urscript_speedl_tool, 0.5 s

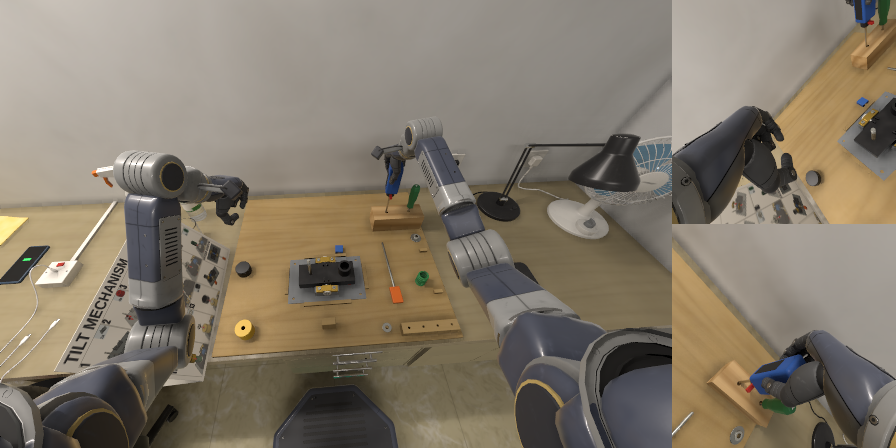R 188 502 628, 15 99 2, -25 1 97, 32, tips 31 24 123, 18 74 125, 3 69 125, -12 63 121, -28 68 109. L -236 436 397, 0 100 0, -20 0 -98, 11, tips 18 -29 107, 17 -65 108, 7 -44 74, -10 -40 66, -22 -39 59. Base. Head -4 50. Camera 761, 0 77 64, 100 0 0

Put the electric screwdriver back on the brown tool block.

speedl(in_tool([0.001, 0.000, 0.008, 0.00, 0.00, 0.00]), a=5) # right
rq_move(209) # right
set_thumb([-0.002, 0.000, 0.002]) # right
set_index([0.000, 0.000, 0.000]) # right
set_middle([0.000, 0.000, 0.000]) # right
set_ring([0.000, 0.000, 0.000]) # right
set_little([0.000, 0.000, 0.000]) # right
speedl(in_tool([0.000, 0.000, 0.000, 0.00, 0.00, 0.00]), a=5) # left
rq_move(227) # left
set_thumb([0.000, 0.000, 0.000]) # left
set_index([0.000, 0.000, 0.000]) # left
set_middle([0.000, 0.000, 0.000]) # left
set_ring([0.000, 0.000, 0.000]) # left
set_little([0.000, 0.000, 0.000]) # left
set_base([0.000, 0.000, 0.000])
set_head([0.00, 0.00])
